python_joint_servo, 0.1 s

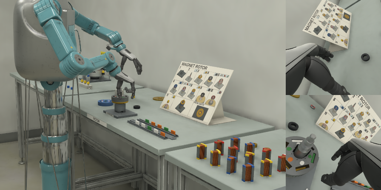R joints 29 32 -65 111 7 -72 57, 395 -93 111, 1 -1 -100, 97 22 0, 30, tips 16 16 125, 15 77 125, 6 43 73. L joints 50 64 -75 123 35 -54 50, 409 230 193, 0 0 -100, -94 34 0, 96, tips 15 12 123, 22 -105 124, 4 -106 126. Torso joints 495. Base. Camera 430 -2204 551, 2 98 -20, 100 -2 1
right.servo_j([0.504, 0.553, -1.137, 1.943, 0.125, -1.259, 0.987])
right.gripper.move(0.030)
right.move_thumb(0.016, 0.016, 0.125)
right.move_index(0.015, 0.077, 0.125)
right.move_middle(0.006, 0.043, 0.073)
left.servo_j([0.865, 1.114, -1.304, 2.141, 0.602, -0.939, 0.879])
left.gripper.move(0.096)
left.move_thumb(0.015, 0.012, 0.123)
left.move_index(0.022, -0.105, 0.124)
left.move_middle(0.004, -0.106, 0.126)
torso.move(0.495)
base.move(0.000, 0.000, 0.000)

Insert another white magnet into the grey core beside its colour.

right.servo_j([0.456, 0.540, -1.077, 1.895, 0.028, -1.368, 1.192])
right.gripper.move(0.029)
right.move_middle(0.006, 0.044, 0.074)
left.servo_j([0.865, 1.114, -1.304, 2.142, 0.603, -0.940, 0.879])
left.move_middle(0.004, -0.105, 0.126)
